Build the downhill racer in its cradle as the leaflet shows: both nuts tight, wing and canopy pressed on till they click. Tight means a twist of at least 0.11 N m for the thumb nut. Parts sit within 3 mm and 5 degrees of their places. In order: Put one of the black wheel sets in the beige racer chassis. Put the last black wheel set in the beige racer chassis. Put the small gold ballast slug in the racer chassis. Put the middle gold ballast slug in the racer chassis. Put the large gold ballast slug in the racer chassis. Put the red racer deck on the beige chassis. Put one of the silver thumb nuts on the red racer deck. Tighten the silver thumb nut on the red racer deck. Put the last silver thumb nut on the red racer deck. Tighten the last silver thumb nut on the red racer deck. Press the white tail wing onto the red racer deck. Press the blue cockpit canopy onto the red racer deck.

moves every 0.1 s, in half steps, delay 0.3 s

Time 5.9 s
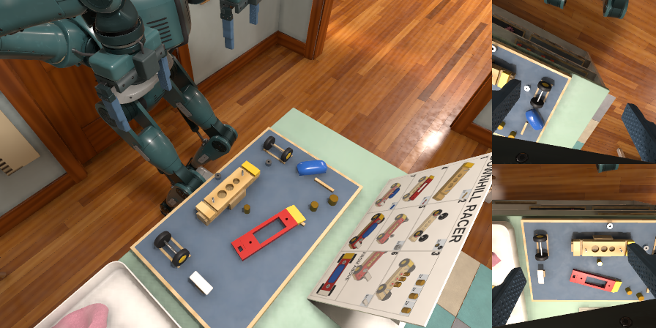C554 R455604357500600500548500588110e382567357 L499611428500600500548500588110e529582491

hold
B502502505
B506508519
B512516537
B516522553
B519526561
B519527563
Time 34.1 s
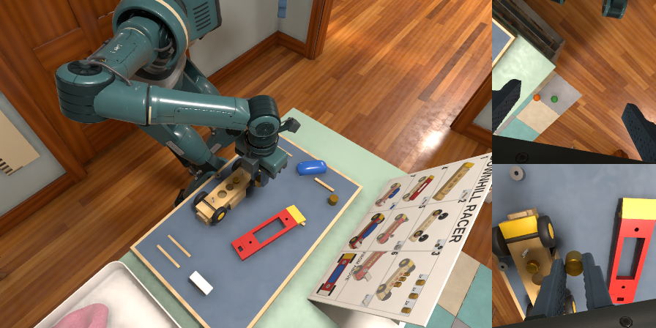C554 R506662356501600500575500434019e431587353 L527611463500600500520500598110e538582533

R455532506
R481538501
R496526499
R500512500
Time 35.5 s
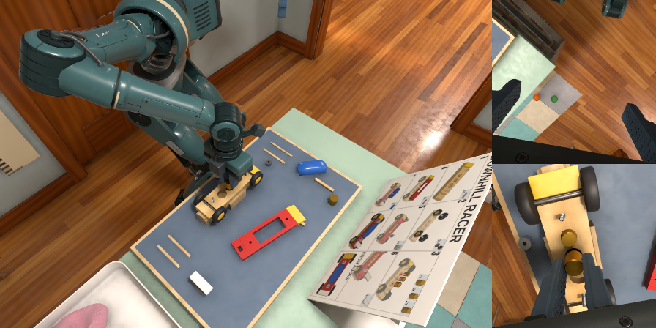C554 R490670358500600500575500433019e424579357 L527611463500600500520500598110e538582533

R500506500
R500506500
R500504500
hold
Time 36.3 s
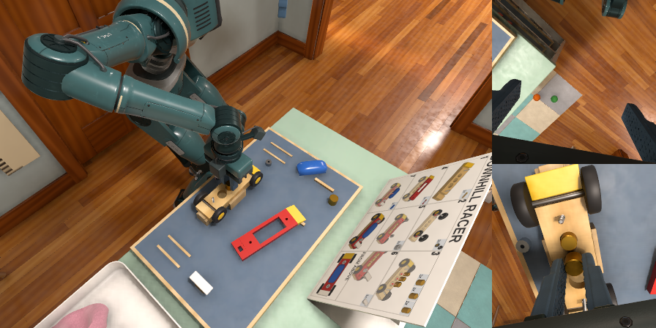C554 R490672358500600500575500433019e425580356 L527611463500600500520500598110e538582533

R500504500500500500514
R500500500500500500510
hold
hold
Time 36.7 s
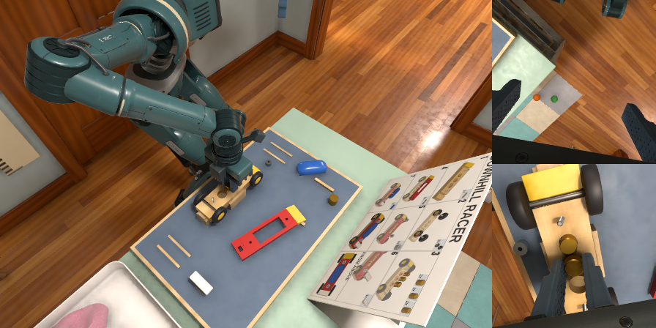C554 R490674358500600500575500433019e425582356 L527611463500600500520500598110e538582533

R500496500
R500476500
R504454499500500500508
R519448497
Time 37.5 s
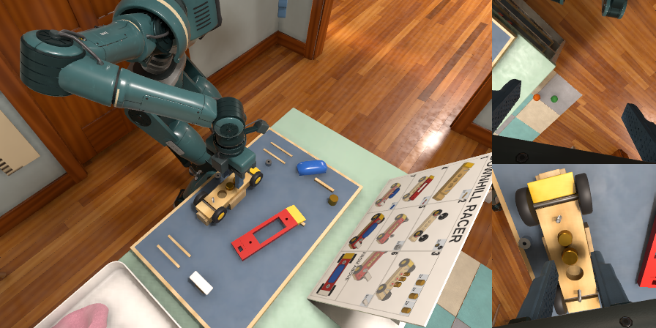C554 R494664358500600500575500434037e425581356 L527611463500600500520500598110e538582533

R551500495
R549500495e548512492
R551500495e556458507
R554498498e567444514
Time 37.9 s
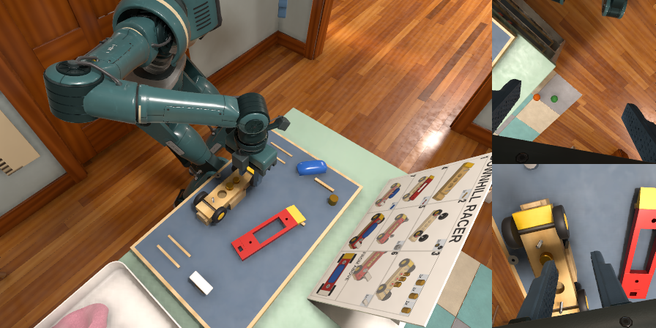C554 R506663357500600500575501433037e433593351 L527611463500600500520500598110e538582533

R561500498e570454517
R578502494
R595502493
R603500493e607480533
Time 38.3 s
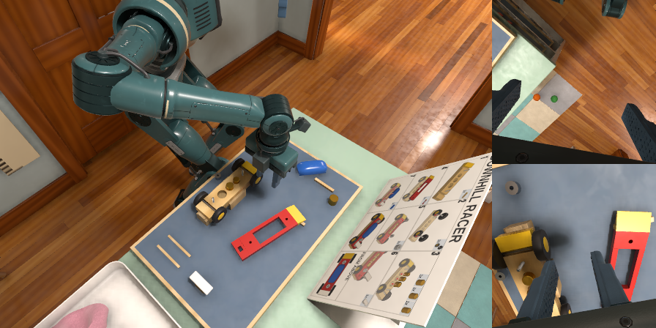C554 R517663356499600500575501433037e447583353 L527611463500600500520500598110e538582533

R602500492
R601504494
R595516495
R580534495
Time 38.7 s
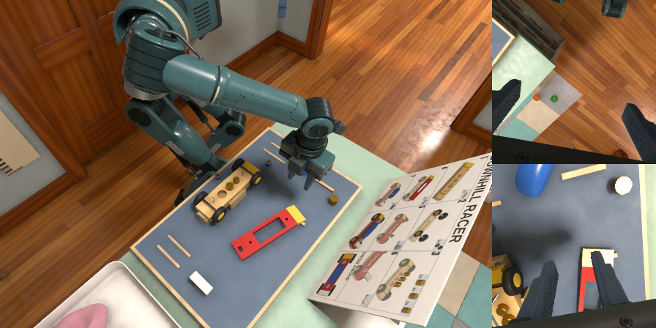C554 R538663354499600500575501433037e470579360 L527611463500600500520500598110e538582533

R560550493
R532556496
R513548497e530514520
R503524497e518496517
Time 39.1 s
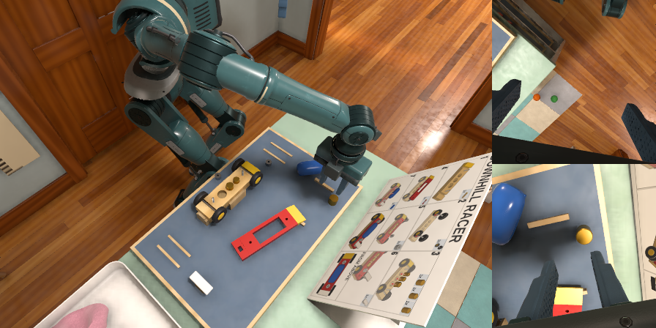C554 R554669354499600501575501433037e484585366 L527611463500600500520500598110e538582533

Re506492508
R499498498
hold
hold
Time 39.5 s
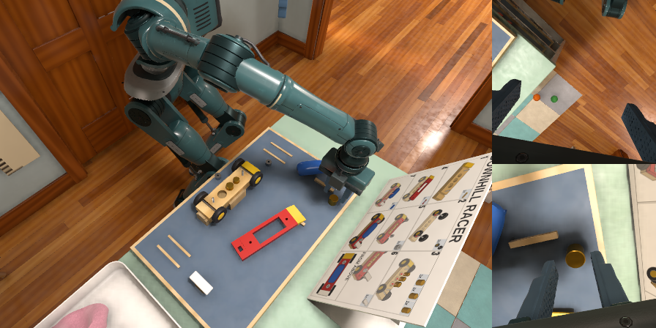C554 R557676353500600500575500433037e492589370 L527611463500600500520500598110e538582533

R500500500
hold
R499500498
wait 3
R499510502e508498508
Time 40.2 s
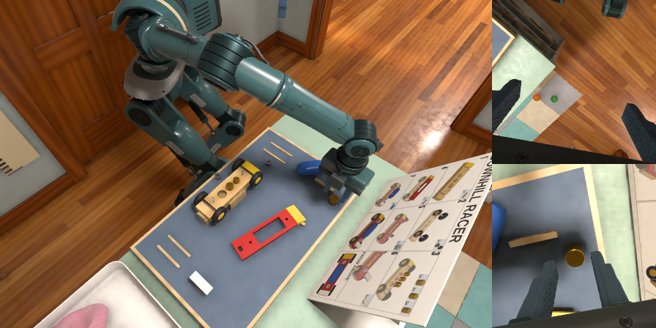C554 R557677353500600500575500433037e492589370 L527611463500600500520500598110e538582533

R500520500e520498518
R500520500e518498517
R500514500e509498511
R498508499e505498505
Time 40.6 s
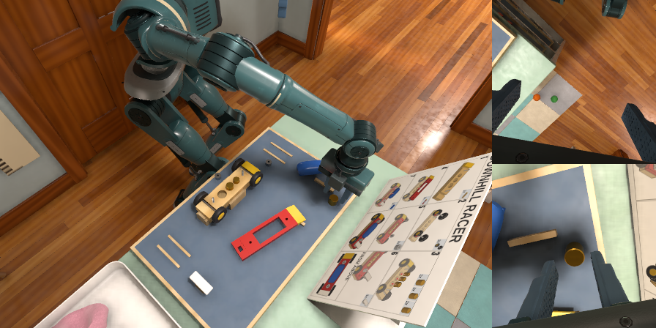C554 R557677353500600500575500433037e492588370 L527611463500600500520500598110e538582533

hold
hold
hold
hold
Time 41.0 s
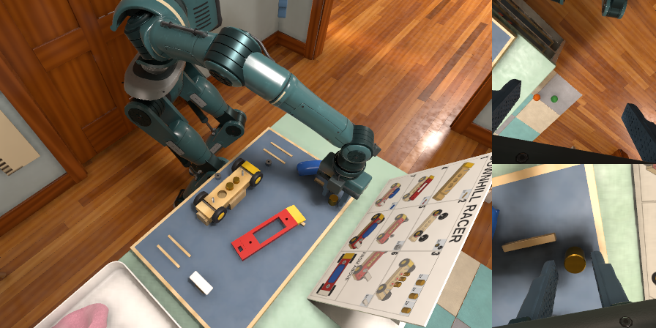C554 R557681353500600500575500433037e495588373 L527611463500600500520500598110e538582533

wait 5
R500498500
R500486500
R500474500e484492490
R500470500e483494487
R502474501e488494492
R501484502
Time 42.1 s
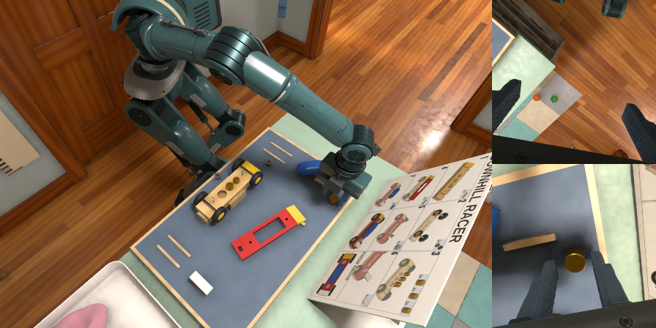C554 R557678353500600500575500434037e494587372 L527611463500600500520500598110e538582533

hold
R500500500
hold
R500502500
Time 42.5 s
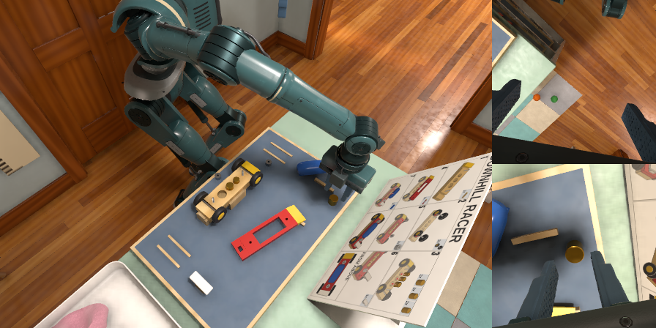C554 R557674353500600500575500433037e492586371 L527611463500600500520500598110e538582533

R500512500
R500524500
R500530500e511512505
R501526498e515506512
R501514498e509500511
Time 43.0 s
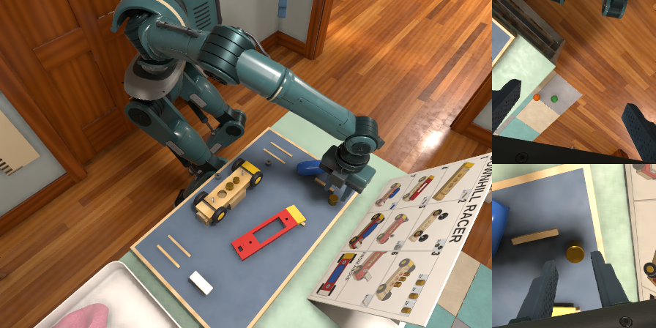C554 R557676353500600500575500433037e493587371 L527611463500600500520500598110e538582533

Re503500503
hold
R500500500500500500480
R500502500
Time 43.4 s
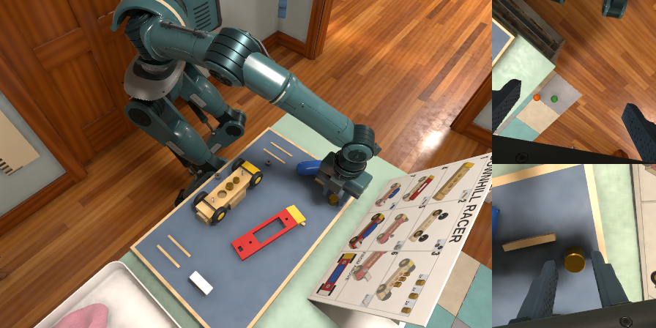C554 R557680353500600500575500433037e495588373 L527611463500600500520500598110e538582533

hold
hold
hold
hold
